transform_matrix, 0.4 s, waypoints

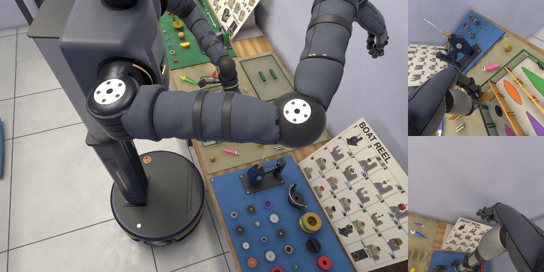R 592 -9 1305, 0 0 -100, 100 0 0, 96, tips 15 -12 123, 21 106 124, 4 106 125, -13 107 122, -28 104 102. L 365 89 844, 16 3 -99, -28 96 -2, 0, tips 15 -41 124, 24 -54 125, 6 -53 125, -10 -43 55, -22 -42 51. Base. Camera 225 -563 1764, 2 53 -85, 100 1 3
right matrix: 0.000 1.000 0.000 0.592 1.000 0.000 0.000 -0.009 0.000 0.000 -1.000 1.305; gripper: 0.096; thumb: 0.015 -0.012 0.123; index: 0.021 0.106 0.124; middle: 0.004 0.106 0.125; ring: -0.013 0.107 0.122; little: -0.028 0.104 0.102
left matrix: -0.946 -0.281 0.160 0.365 -0.280 0.959 0.026 0.089 -0.161 -0.020 -0.987 0.844; gripper: 0.000; thumb: 0.015 -0.041 0.124; index: 0.024 -0.054 0.125; middle: 0.006 -0.053 0.125; ring: -0.010 -0.043 0.055; little: -0.022 -0.042 0.051
base: 0.000 0.000 0.000

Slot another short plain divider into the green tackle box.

right matrix: 0.000 1.000 0.000 0.592 1.000 0.000 0.000 -0.009 0.000 0.000 -1.000 1.304
left matrix: -0.950 -0.276 0.143 0.364 -0.275 0.961 0.028 0.089 -0.145 -0.013 -0.989 0.835; thumb: 0.017 -0.055 0.119; index: 0.022 -0.048 0.123; middle: 0.006 -0.046 0.121; ring: -0.010 -0.044 0.055
